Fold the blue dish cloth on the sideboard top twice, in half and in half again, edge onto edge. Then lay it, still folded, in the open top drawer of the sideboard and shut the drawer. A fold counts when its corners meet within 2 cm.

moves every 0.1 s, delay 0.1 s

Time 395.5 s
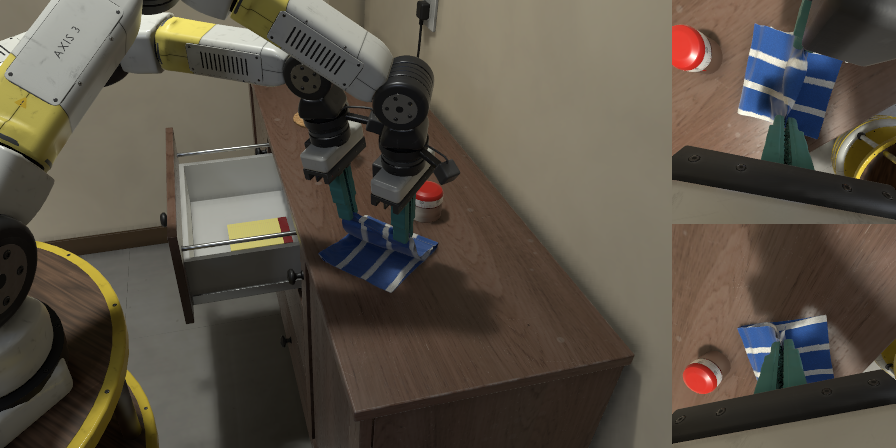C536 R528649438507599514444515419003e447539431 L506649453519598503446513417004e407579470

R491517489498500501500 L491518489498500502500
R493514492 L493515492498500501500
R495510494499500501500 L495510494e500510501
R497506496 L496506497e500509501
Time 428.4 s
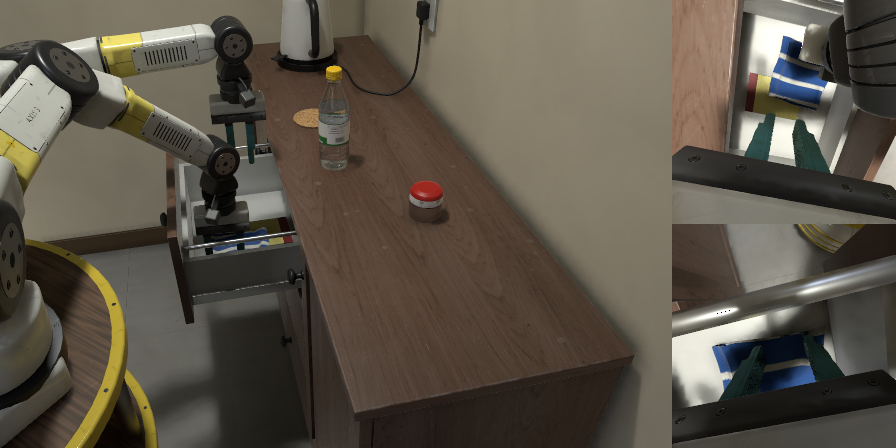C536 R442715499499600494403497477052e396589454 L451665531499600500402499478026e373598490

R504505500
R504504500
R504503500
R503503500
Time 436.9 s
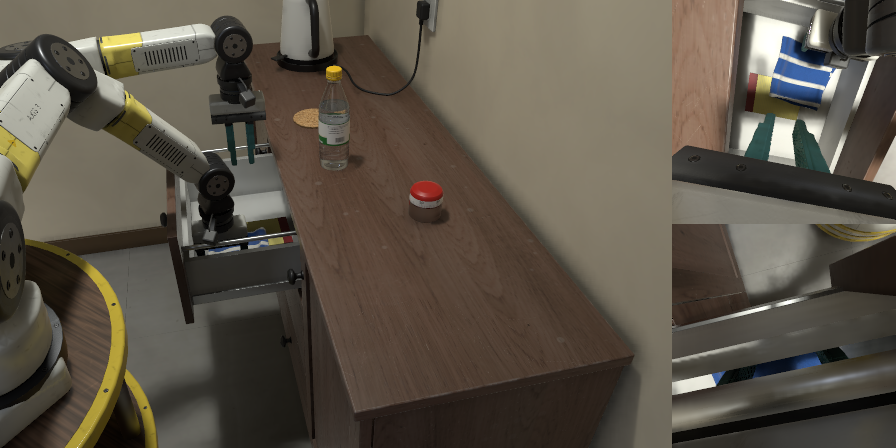C536 R441719496499600503403500477075e396586454 L451665531499600500402499478026e373598490

R498490499499500503490
R498484502499500504500
R497481504498500506489
R496481505497500507500
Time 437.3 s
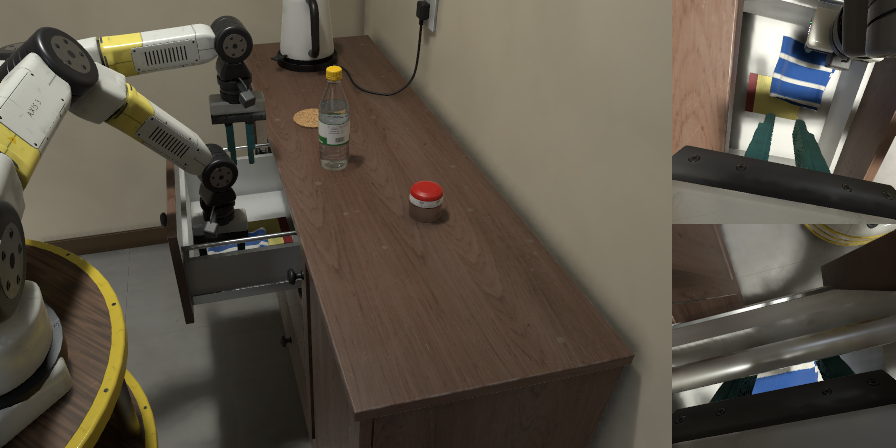C536 R440713497493600501403493477054e399582454 L451665531499600500402499478026e373598490

R496483504497500507500
R497487504498499506500
R499491502499500505500
hold
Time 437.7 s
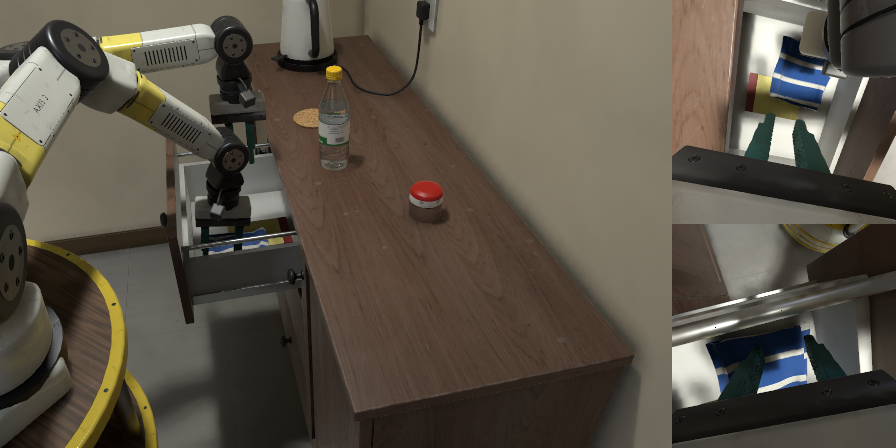C536 R439707498484599498404484477054e403581454 L451665531499600500402499478026e373598490

hold
hold
hold
R500501500500500499504 L497497500500500500508
R501503502499500498508 L493494502500500500516
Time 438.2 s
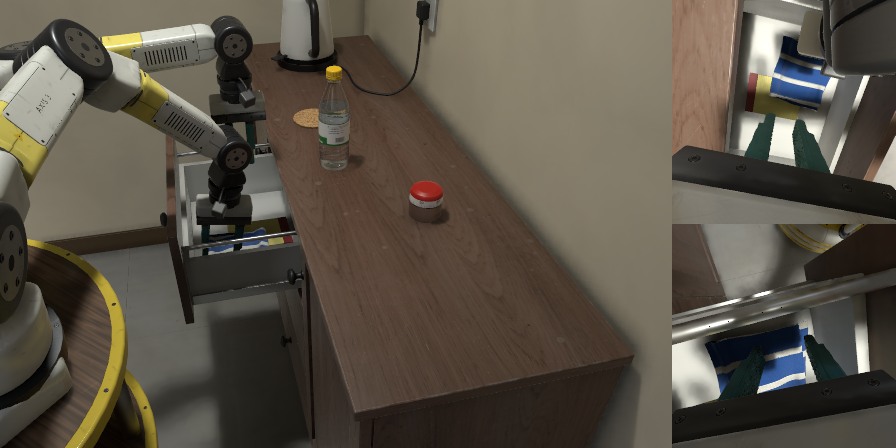C536 R439708499484599497404484477054e403581454 L450665531499600500402499478026e373598490

R503505503499499496500 L488490505
R504507504499499495509 L485488507500500500521e492497503
R505509505499500494500 L481485509e490497503
R506511506499500493500 L479484510500500500503
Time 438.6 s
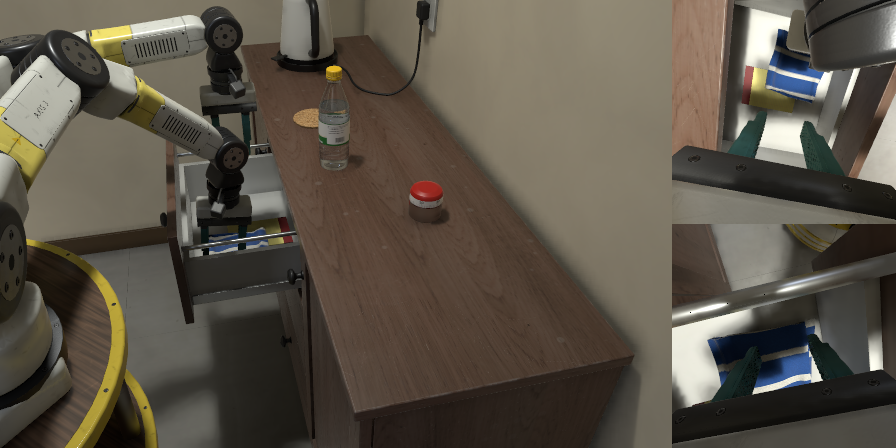C536 R441711501491599495403490477063e401586454 L444660534499600500402499478047e367596492

R505512505499500494500 L481485508
R505512504499500495500 L483488505
R504511502499500496500 L487491502
R502509501 L490493501
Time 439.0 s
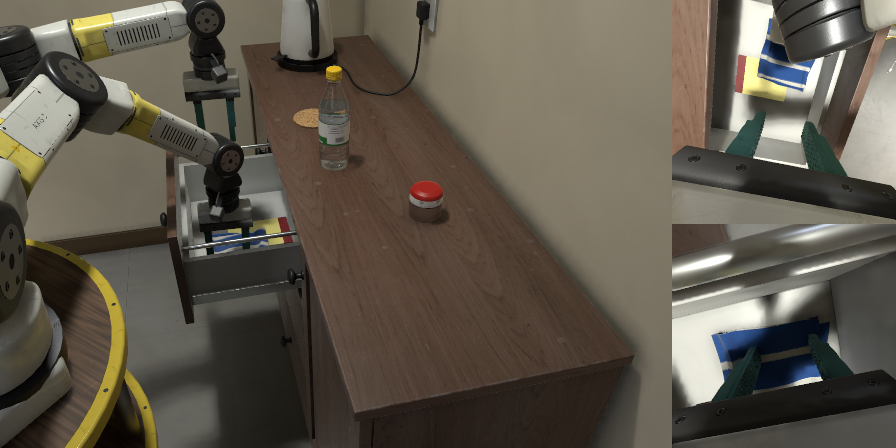C536 R443717503499600493403497477063e399594454 L436655538500600500402500478050e360593493

R501506501500500498500 L494495500
R501504500 L496498499
hold
L500499498
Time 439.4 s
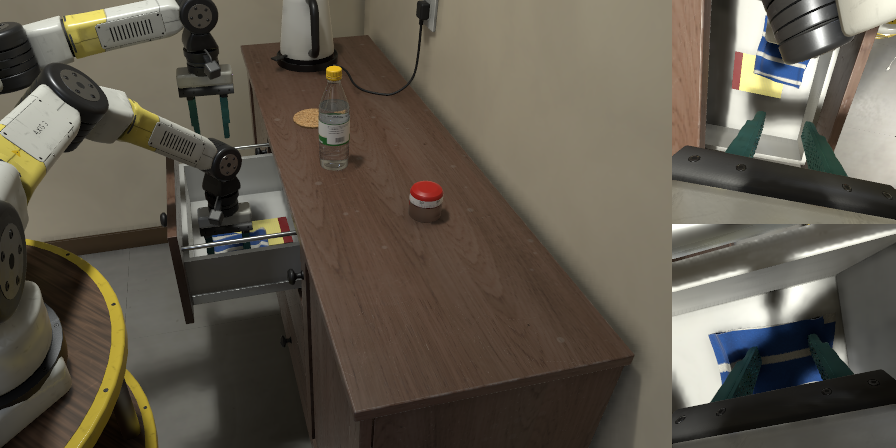C536 R443719504501600493403499477063e399597454 L434654538500600500402500478050e359592494

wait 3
R501500499
R501501499
R503501499
R505501500 L500499499
R509501500
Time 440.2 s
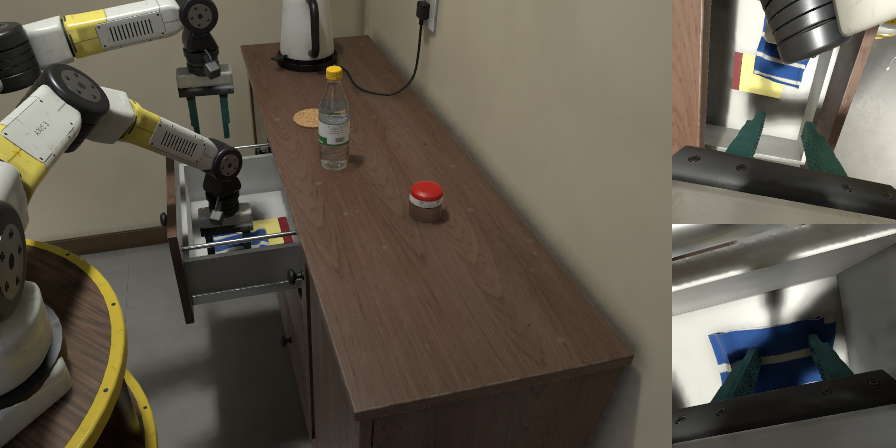C536 R444719504501600493403499477063e400597454 L434654538499600500402500478050e359592494

R512501501
R514502502
R514502502
R515502501
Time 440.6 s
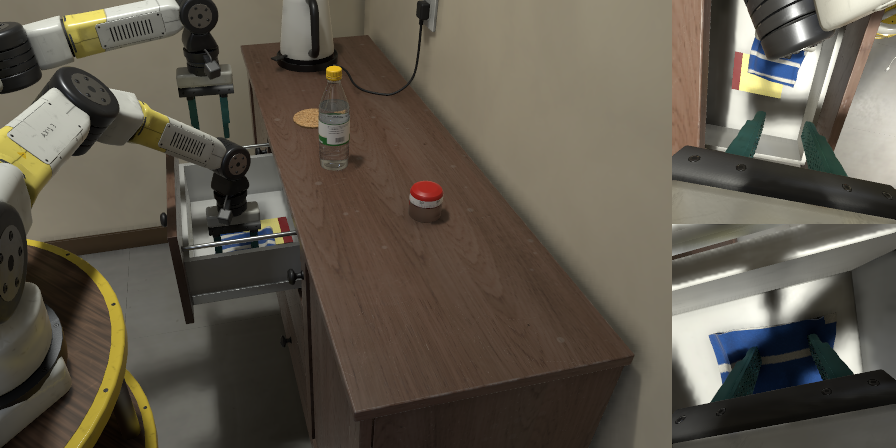C536 R448719505501600493403499477063e404599454 L434654538500600500402500478050e359592494

R515502501
R514502501
R512502501
R509502500
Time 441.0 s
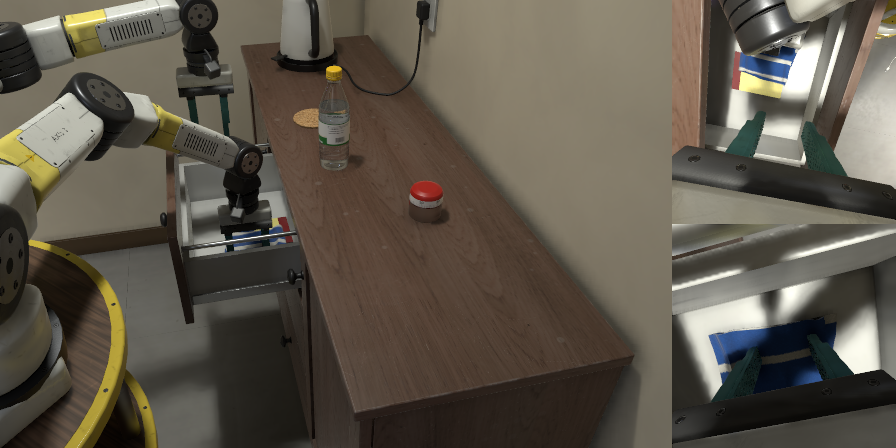C536 R454719507501600493403499476063e409601454 L434654538500600500402500478050e359592494

R506502499
hold
hold
hold
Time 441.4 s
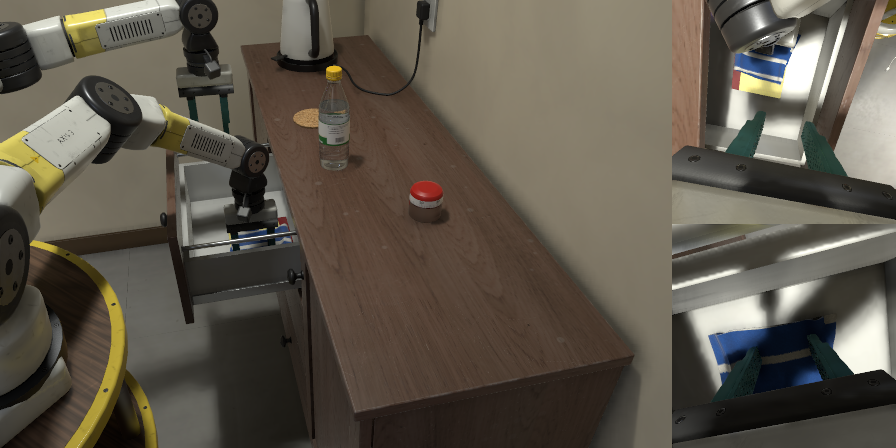C536 R456719507501600493403499477063e411602454 L434654538499600500402500478050e359592494

R501499498
R500496497500500500490
R498491497500500499490
R496486497501500499490
R491482494502500500488
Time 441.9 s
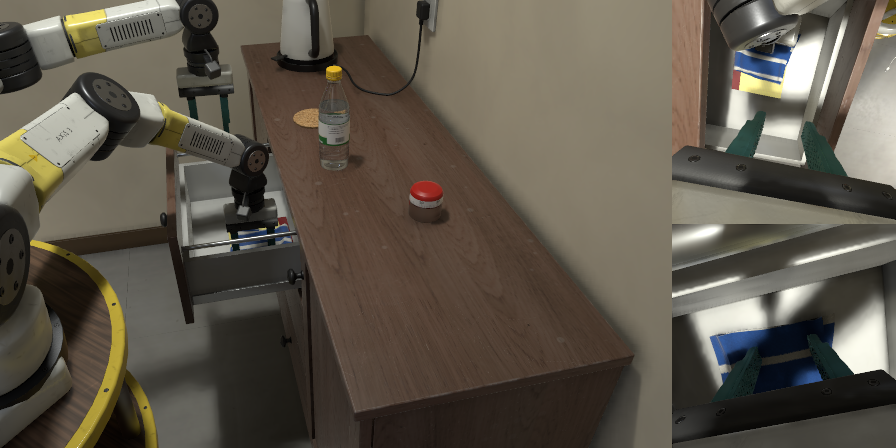C536 R456717507501600493403500477053e408598454 L434654538499600500402499478050e359592494

R487482491503500500492
R484483490503500501500
R484485490503500501500
R488489492
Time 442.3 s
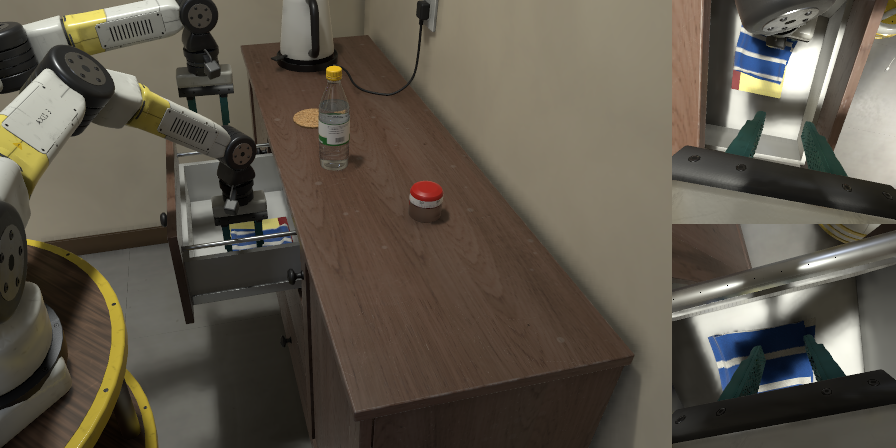C536 R450709503500600498403500477050e400586454 L434654538499600500402499478050e359592494

R492493494502500500500
R496497496
hold
hold
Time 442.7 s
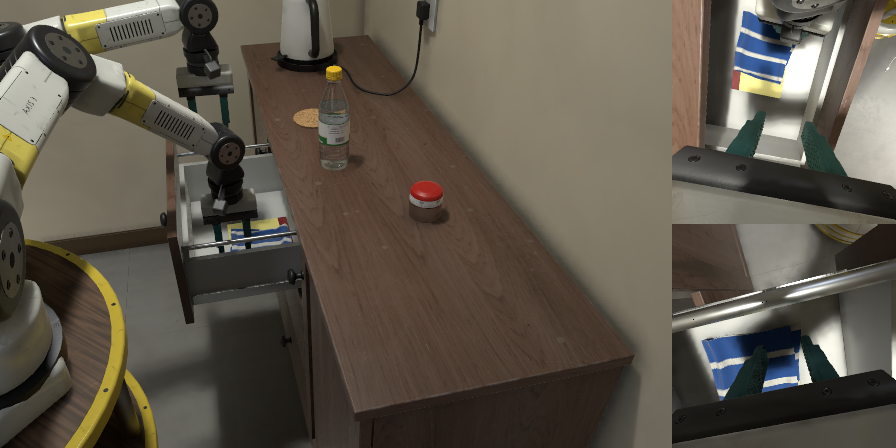C536 R447707501501600500403501477045e397582454 L434654538499600500402499478050e359592494

hold
R500502497500500500485
R498505496501500499472
R495510494502500498500
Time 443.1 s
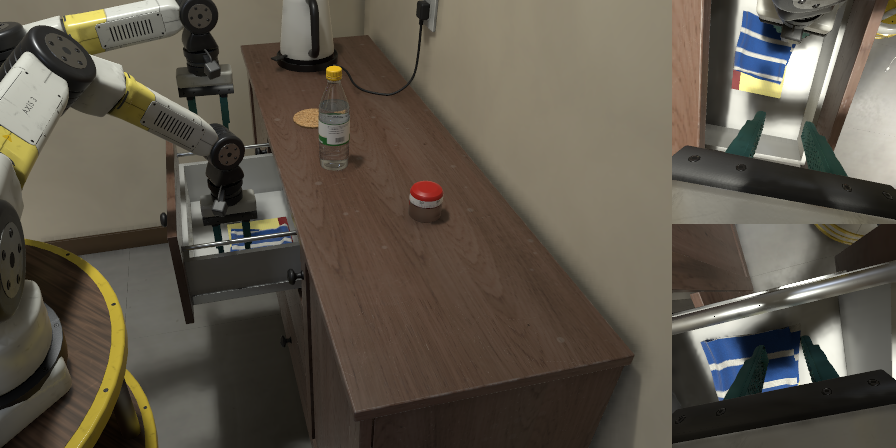C536 R446708501501600500403501477045e397583454 L434654538499600500402500478050e359592494

R493513492502500498500
R495514492502500498500
R496514493502500498500
R497513495
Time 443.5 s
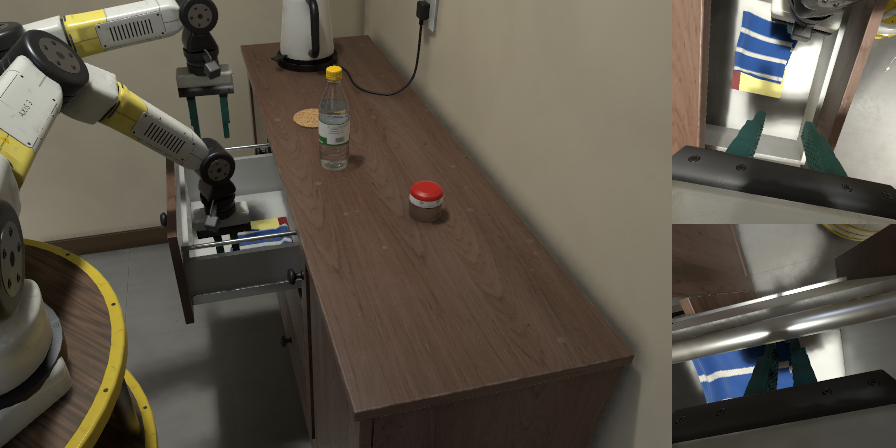C536 R444715498504600503403505477017e394585453 L434654538499600500402500478050e359592494

R499510497
R500506498
R500504499
hold
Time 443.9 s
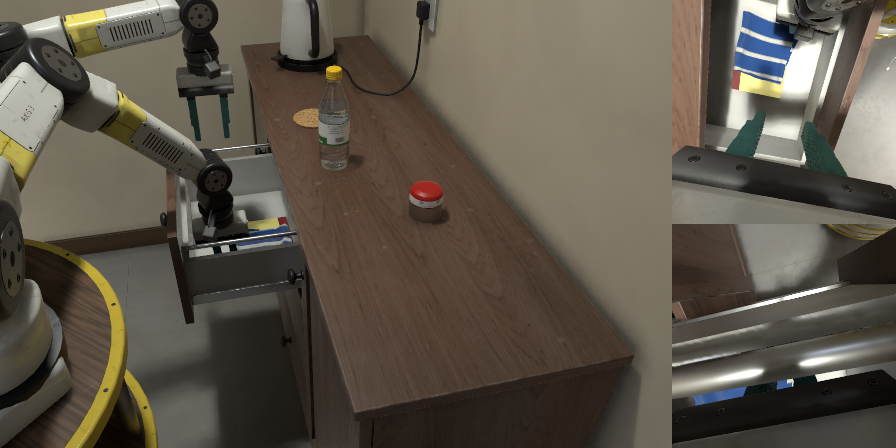C536 R443718497505600503403505477017e394587453 L434654538499600500402500478050e359592494

hold
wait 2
R500501499
R501502499
R501502499
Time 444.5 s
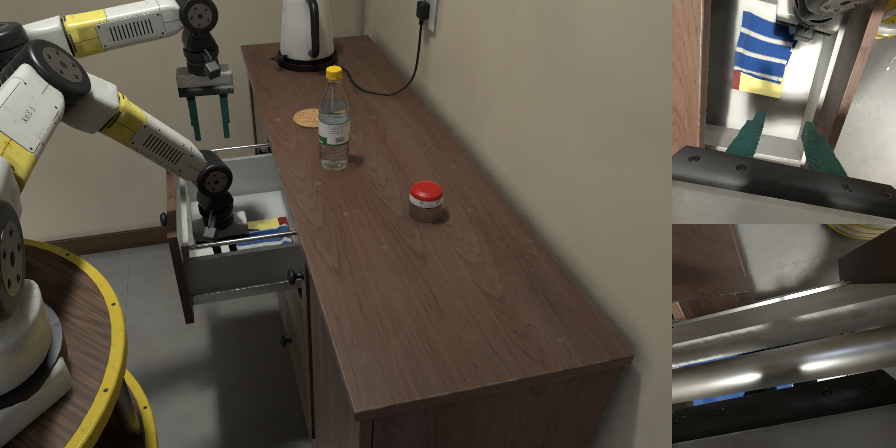C536 R443719497505600503403505477017e394588454 L434654538499600500402500478050e359592494

R500501499
hold
R501501499500500500494
R502501499
R503501499500500500491
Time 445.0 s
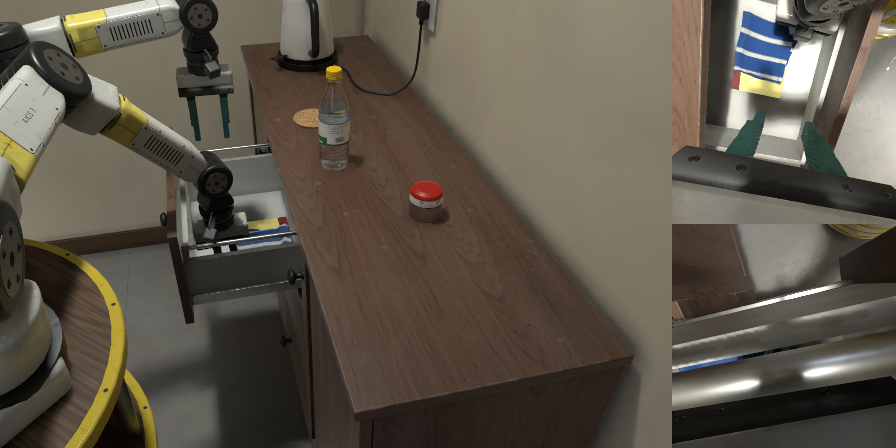C536 R444719497505600503403505477017e394588454 L434654538499600500402500478050e359592494

R504501500500500500491
R504501500500500500491
R502502499500500500495
hold
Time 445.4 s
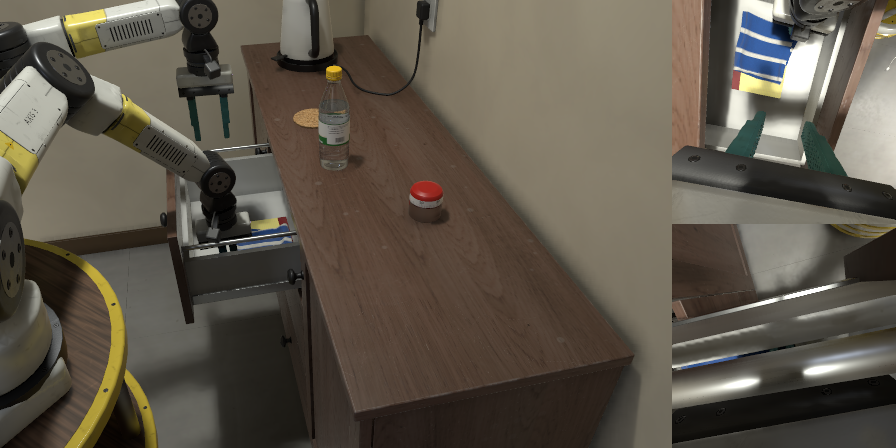C536 R445719498505600504403506477000e395589454 L434654538499600500402500478050e359592493

R500502498
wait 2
R501502498
R502502499
R504502499500500501500
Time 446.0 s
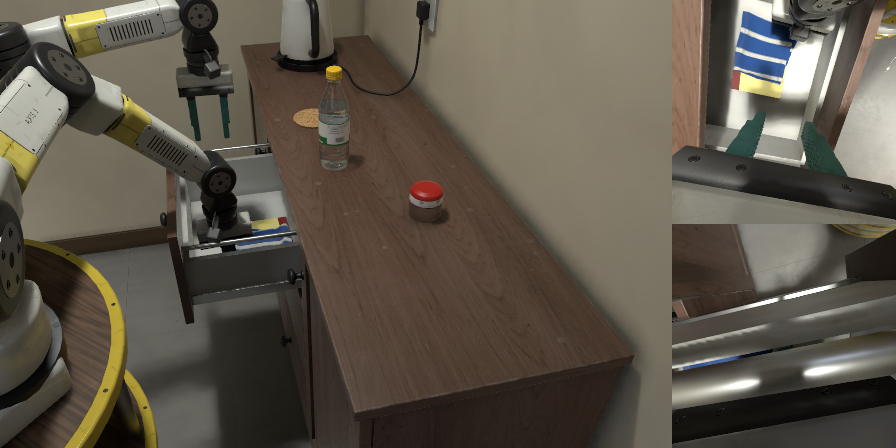C536 R446719498505600504403506477000e395589454 L434654538499600500402500478050e359592494

R507502499
R509502500
R509501500
R508501500
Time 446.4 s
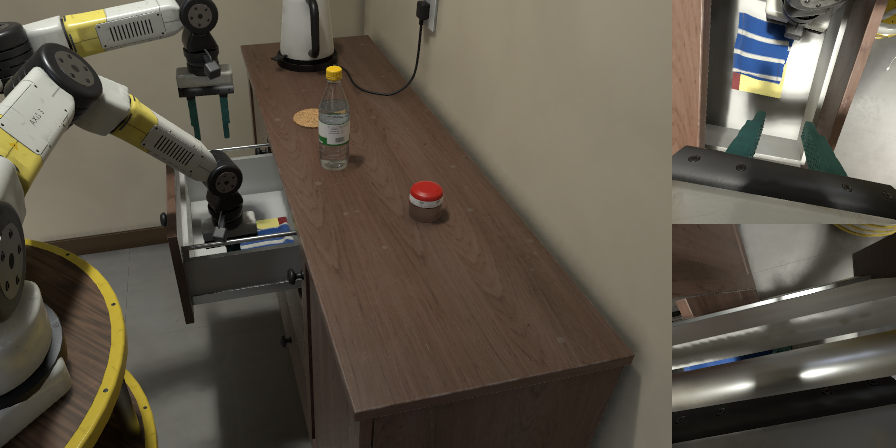C536 R448719499504600504403504477000e398589454 L434654538499600500402500478050e359592493

R506501500
R504501499
hold
hold
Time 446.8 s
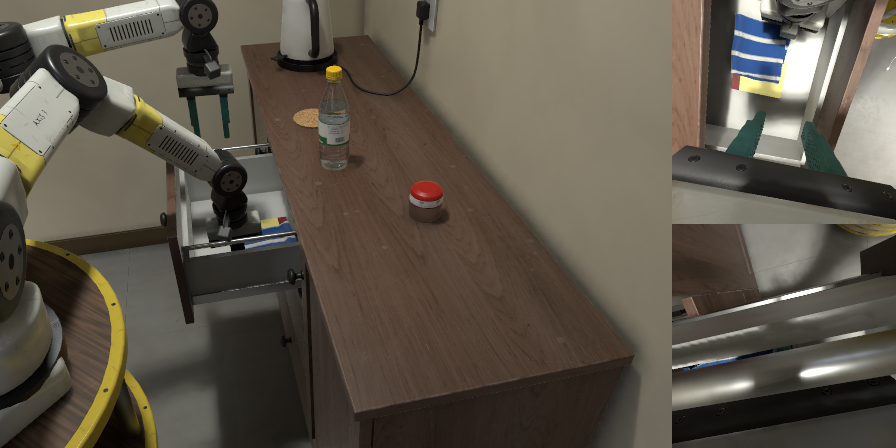C536 R450719499504600504403505477000e399590454 L434654538499600500402500478050e359592494

hold
R501499498
R501497498500500499510
R500493499
R498489499500500499520
R497487499
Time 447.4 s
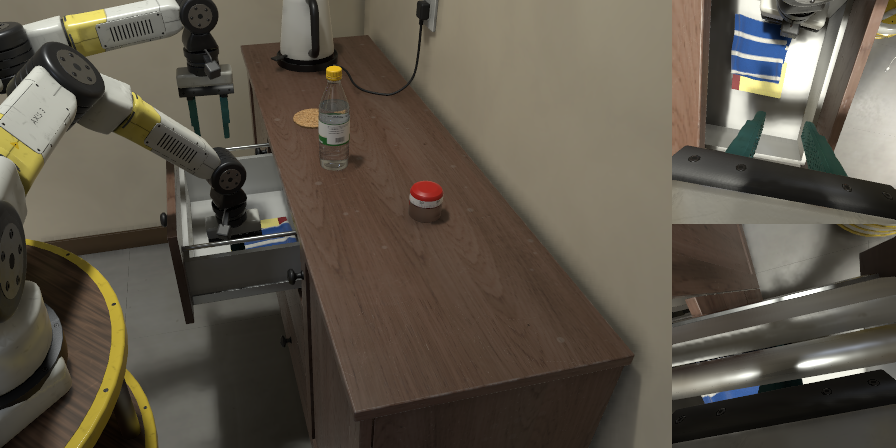C536 R450717499505600504403506477000e398588454 L434654538499600500402499478050e359592494

R495486499499500499500
R495487499499500499500
R494490499
R496493499500500499500
